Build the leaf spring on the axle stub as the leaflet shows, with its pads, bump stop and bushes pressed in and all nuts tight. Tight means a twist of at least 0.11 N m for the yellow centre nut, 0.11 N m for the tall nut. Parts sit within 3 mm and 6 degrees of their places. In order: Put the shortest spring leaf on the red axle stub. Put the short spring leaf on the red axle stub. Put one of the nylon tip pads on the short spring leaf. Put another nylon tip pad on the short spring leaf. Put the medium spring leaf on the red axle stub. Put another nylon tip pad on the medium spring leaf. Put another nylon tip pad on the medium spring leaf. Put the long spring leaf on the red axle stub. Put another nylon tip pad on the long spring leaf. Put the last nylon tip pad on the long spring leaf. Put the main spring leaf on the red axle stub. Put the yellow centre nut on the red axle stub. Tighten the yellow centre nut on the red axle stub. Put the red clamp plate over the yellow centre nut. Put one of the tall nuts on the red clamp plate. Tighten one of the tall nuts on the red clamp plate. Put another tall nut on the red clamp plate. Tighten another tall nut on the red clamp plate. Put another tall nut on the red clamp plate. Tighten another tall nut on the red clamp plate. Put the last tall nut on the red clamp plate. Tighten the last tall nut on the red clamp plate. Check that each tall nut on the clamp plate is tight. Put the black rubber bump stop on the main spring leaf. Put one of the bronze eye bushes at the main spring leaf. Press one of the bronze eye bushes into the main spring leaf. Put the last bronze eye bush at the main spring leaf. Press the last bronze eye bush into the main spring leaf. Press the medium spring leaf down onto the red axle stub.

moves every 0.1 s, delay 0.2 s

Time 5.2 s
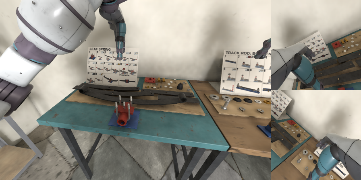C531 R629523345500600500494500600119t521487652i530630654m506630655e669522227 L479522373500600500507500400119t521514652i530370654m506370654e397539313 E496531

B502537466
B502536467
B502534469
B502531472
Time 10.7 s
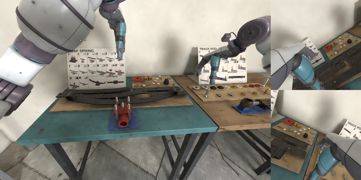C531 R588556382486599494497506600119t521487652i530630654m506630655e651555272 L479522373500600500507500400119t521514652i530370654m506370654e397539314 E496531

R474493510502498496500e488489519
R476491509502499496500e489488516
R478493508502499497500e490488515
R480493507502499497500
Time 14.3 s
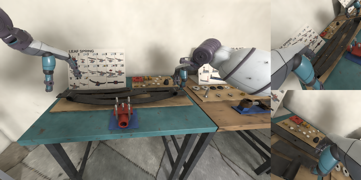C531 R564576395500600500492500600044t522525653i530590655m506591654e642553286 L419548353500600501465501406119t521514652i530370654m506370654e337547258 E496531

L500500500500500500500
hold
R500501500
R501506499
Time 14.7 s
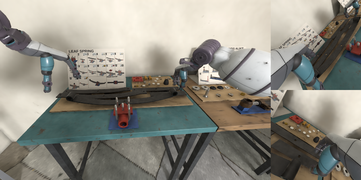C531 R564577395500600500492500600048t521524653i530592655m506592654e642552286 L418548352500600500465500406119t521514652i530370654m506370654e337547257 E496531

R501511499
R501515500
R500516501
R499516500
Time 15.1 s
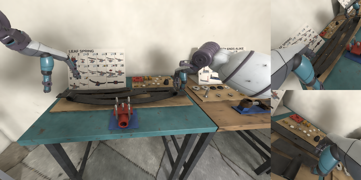C531 R565580394500600500492500600048t521524653i530592655m506592654e642553285 L418548352500600500465500406119t521514652i530370654m506370654e337547257 E496531

R499517499
R500517500
R501516501
R500511500
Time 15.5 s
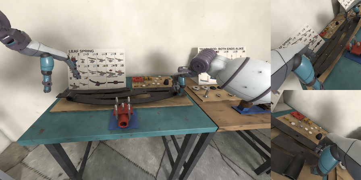C531 R564587394500600500492500600048t521524653i530592655m506592654e642556285 L418548352500600500465500406119t521514652i530370654m506370654e337547257 E496531

R500508500
Rm500501500
hold
hold
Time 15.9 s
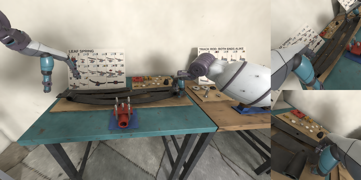C531 R565590395500600500493500600047t521524653i530592655m506592654e643558284 L418548352500600500465500406119t521514652i530370654m506370654e337547257 E496531

Rt500503500i500496500m500497501
Rt500505500i500494500m500496500
Rm500496500
Rt500499500i500500499m500495500
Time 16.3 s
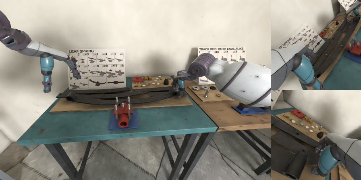C531 R565590395500600501493499600045t522525653i530590655m506591655e643558284 L418548352500600500465500406119t521514652i530370654m506370654e337547257 E496531

Rt500501500i500498499m499500500
Rt501512498i500490498m500497499
Rt502524495i500483497m500494498
Rt503531491i500479495m501491497
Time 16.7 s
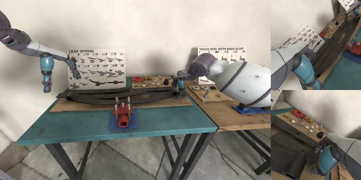C531 R565590395500600501492499600043t521526653i530589654m505589655e643558284 L418548352500600500465500406119t521514652i530370654m506370654e337547257 E496531

hold
Rt502530491i499478494m500490497
hold
hold
hold
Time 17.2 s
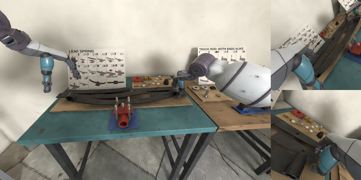C531 R565590395500600501493499600038t522529653i530588655m506588654e643558284 L418548352500600500465500406119t521514652i530370654m506370654e337547257 E496531

R500500500
R500499500
R500497500
R500496500
R500496500
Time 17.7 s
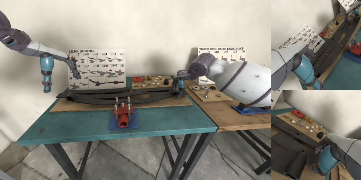C531 R564590395500600501492499600038t521529653i529588655m505588654e643558284 L418548352500600500465500406119t521514652i530370654m506370654e337547257 E496531

hold
hold
hold
R500497500
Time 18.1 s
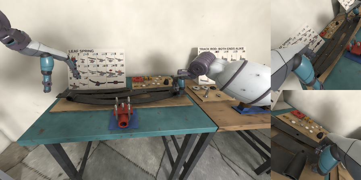C531 R564589394500600500492500600038t521528653i529588655m505588654e642558284 L418548352500600500465500406119t521514652i530370654m506370654e337547257 E496531

R500496500
R500495500
R500494500
Re500495501
hold
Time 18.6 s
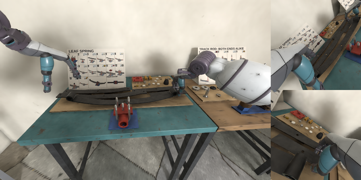C531 R564588395500600500492500600038t521528653i529587655m505588654e642557284 L418548352500600500465500406119t521514652i530370654m506370654e337547257 E496531

hold
R500500500
R501502500
R503504500
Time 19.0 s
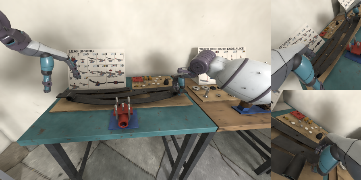C531 R564587395500600500492500600038t521528653i529587655m505588654e642556284 L418548352500600500465500406119t521514652i530370654m506370654e337547257 E496531

R505505499
R508504499
R510502498
R511501497
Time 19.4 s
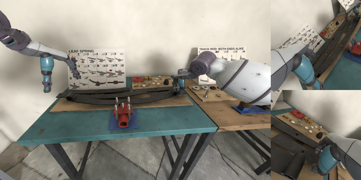C531 R565589395500600500492500600038t521528653i529587655m505588654e643557284 L418548352500600500465500406119t521514652i530370654m506370654e337547257 E496531

R510500497
R510500498
R510499499
R509499499
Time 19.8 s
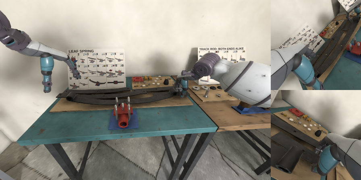C531 R570590394500600500492500600038t521528653i529587655m505588654e645557281 L418548352500600500465500406119t521514652i530370654m506370654e337547257 E496531

R507499500
hold
hold
hold
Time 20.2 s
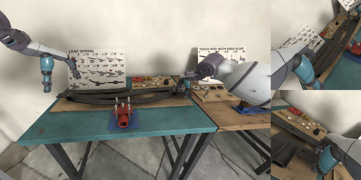C531 R573590393500600500492500600038t521528653i529587655m505588654e647557279 L418548352500600500465500406119t521514652i530370654m506370654e337547257 E496531

R498499500
R497500500
R496500501
R496500501
hold
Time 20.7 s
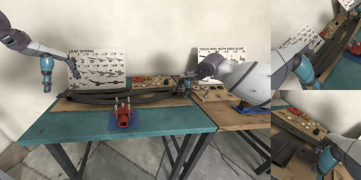C531 R573590394500600500492500600038t521528653i529587655m505588654e646557279 L418548352500600500465500406119t521514652i530370654m506370654e337547257 E496531

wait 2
R500500500t501515497i500489498m501495499
Rt499500500i500499500m500499500
Rt500499500i500501500m500501500
hold
Rt500500499i500501500m500501500
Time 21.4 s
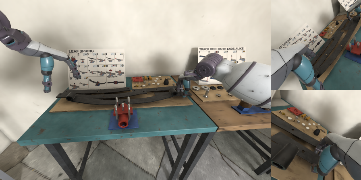C531 R572590394500600500492500600040t521527653i529588655m506588654e646557279 L418548352500600500465500406119t521514652i530370654m506370654e337547257 E496531

Ri500501500m500501500
Rt500497500i500503500m500504500
Ri500504500
Ri500502500m500502500
hold
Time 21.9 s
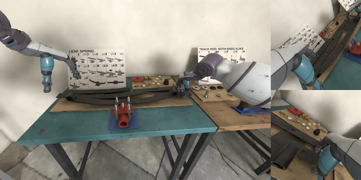C531 R572590394500600500492500600046t521524653i529591655m505592654e646557280 L418548352500600500465500406119t521514652i530370654m506370654e337547257 E496531

Rm500499500
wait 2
R497500500500500501500t501500500
R494499500500500502500t501501500
R490499500500500504500
R488500501500500505500
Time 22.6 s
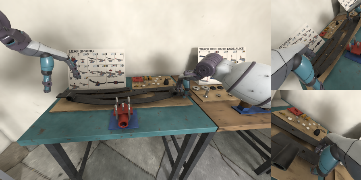C531 R571590394499600500492500600049t521523653i529593655m505592654e646557280 L418548352500600500465500406119t521514652i530370654m506370654e337547257 E496531

R486501501499500504500
R485502500499500503500m501501500e497500505
R485502499500500503500
R485502499500500503500m501502501
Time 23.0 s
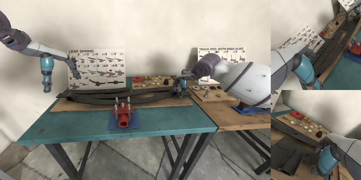C531 R566590394493600499493500600048t521523653i529593655m505591654e645558281 L418548352500600500465500406119t521514652i530370654m506370654e337547257 E496531

R485501499500500503500
R486502499499500503500
R491501500
R495501500500500501500
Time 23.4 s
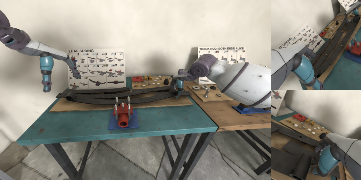C531 R559590393489599500493500600049t521523653i529593655m506592655e643558283 L418547352500600500465500406119t521514652i530370654m506370654e337547257 E496531

Rm499500500
hold
hold
Rt500503500i501496500m500496500
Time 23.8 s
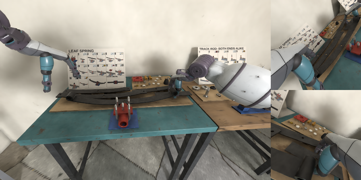C531 R557590393488599499493500600049t521523653i529593655m506593655e643559284 L418548352500600500465500406119t521514652i530370654m506370654e337547257 E496531

Rt500505500i501494500m500494500
Rt500499500i500494500
Rt500499500i500494500m500494500
Rt500501500i500499500m500499500
Rt501513498i500492498m501496498
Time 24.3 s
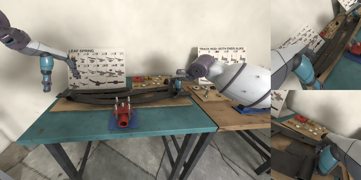C531 R557590393488599499493500600043t521524653i530588655m505588655e643559284 L418547352500600500465500406119t521514652i530370654m506370654e337547257 E496531

Rt502524495i500486496m501493497
Rt503532492i499480494m501490496
Rt502530492
Rt502530492i499480494m500489496
Rm500489497
hold
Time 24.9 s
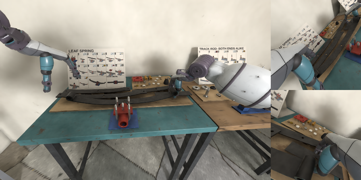C531 R557591393488599499493500600038t521527653i529585654m506586655e643559283 L418548352500600500465500406119t521514652i530370654m506370654e337547257 E496531

hold
R501499500
R502497500
R503495501
R504493501
R504490501
R504489501
R503488501
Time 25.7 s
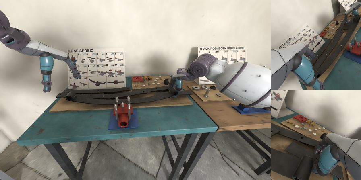C531 R558590394488599499493500600038t521526653i529585654m506586655e643559283 L418548352500600500465500406119t521514652i530370654m506370654e337547257 E496531

R502489500
R501492500
hold
hold
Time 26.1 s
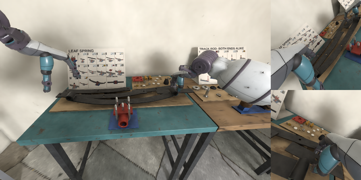C531 R560586394488599499493500600038t521526653i529585654m506586655e643558283 L418548352500600500465500406119t521514652i530370654m506370654e337547257 E496531

hold
R499495500
R499491500
R500484500
R501479500e500490502
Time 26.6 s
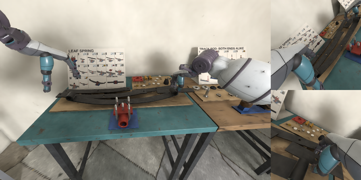C531 R560585394488599499493500600038t521526653i529585654m506586655e643557283 L418548352500600500465500406119t521514652i530370654m506370654e337547257 E496531

R501472500
R501467501
R501463501
R500461500
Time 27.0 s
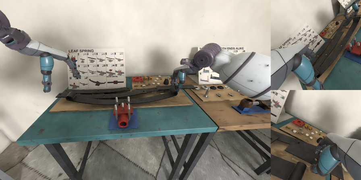C531 R560577394488599499493500600038t521526653i529585654m506586655e642554285 L418548352500600500465500406119t521514652i530370654m506370654e337547257 E496531

R494467496
R488474492e496489506
R478485486
R471492482
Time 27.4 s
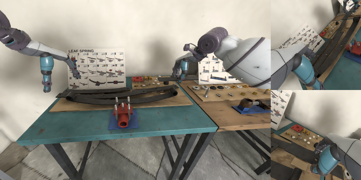C531 R559563394488599499493500600038t521526653i529585654m506586655e640550288 L418548352500600500465500406119t521514652i530370654m506370654e337547257 E496531

R466498479
R466498479e492498509
R467498479
R467498479
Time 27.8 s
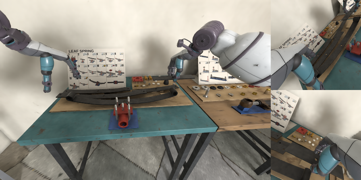C531 R548559387488599499493500600038t521526653i529585654m506586655e638549291 L418548352500600500465500406119t521514652i530370654m506370654e337547257 E496531

R465498479
R463498479e485498515
R464496480
R465495480
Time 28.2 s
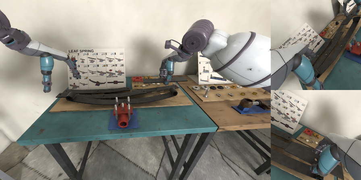C531 R534559379488599500493500600038t521526653i529585654m506586655e634548295 L418548352500600500465500406119t521514652i530370654m506370654e337547257 E496531

R465495480e482496516
R465496480
R465497479
R465499479
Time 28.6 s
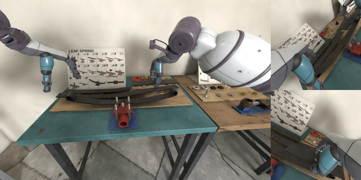C531 R519558370488599499493500600038t521526653i529585654m506586655e627547302 L418548352500600500465500406119t521514652i530370654m506370654e337547257 E496531

R465499480e477496517
R465499481
R466499479
R466501477
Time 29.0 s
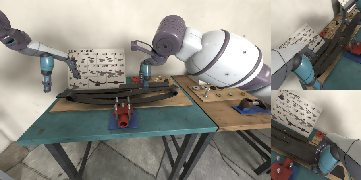C531 R504558362488599499493500600038t521526653i529585654m506586655e617547309 L418548352500600500465500406119t521514652i530370654m506370654e337547257 E496531

R467502475e474497515
R469503474
R474502477
R480504482
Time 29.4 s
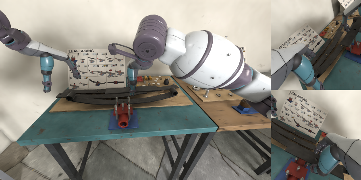C531 R490559352488599499493500600038t521526653i529585654m506586655e606546316 L418548352500600500465500406119t521514652i530370654m506370654e337547257 E496531

R488507490
R494509495
R498508498e501502500
R500505499
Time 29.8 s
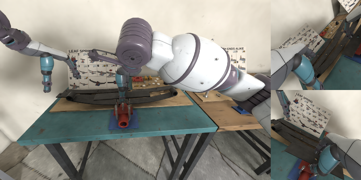C531 R481562345488599500493500600038t521526653i529585654m506586655e599547320 L418548352500600500465500406119t521514652i530370654m506370654e337547257 E496531

hold
hold
R500499500
R500499500
